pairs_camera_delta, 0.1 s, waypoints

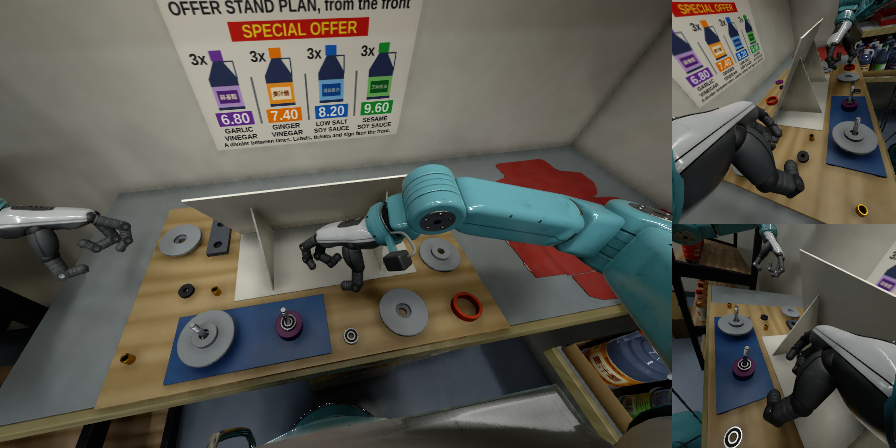R -15 96 430, -21 85 49, -83 -42 37, 35, tips 15 12 111, 15 81 112, 6 44 74. L -396 67 422, 36 81 46, -65 57 -50, 26, tips 16 -18 107, 17 -76 107, 6 -44 74. Base. Camera 526, 0 -66 -75

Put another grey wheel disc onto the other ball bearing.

R: position x=+53 y=-5 z=+13 rotation rx=-0.2 ry=-0.2 rz=-0.5 grip=-1 thumb thumb_x=+0 thumb_y=+0 thumb_z=+0 middle middle_x=+0 middle_y=+0 middle_z=-1 | L: position x=+0 y=+0 z=+0 rotation rx=+0.0 ry=+0.0 rz=+0.1 grip=-1 thumb thumb_x=+0 thumb_y=+0 thumb_z=+0 index index_x=+0 index_y=+1 index_z=+0 middle middle_x=+0 middle_y=+0 middle_z=-1 | base forward=+0 left=+0 turn_left=+0.0
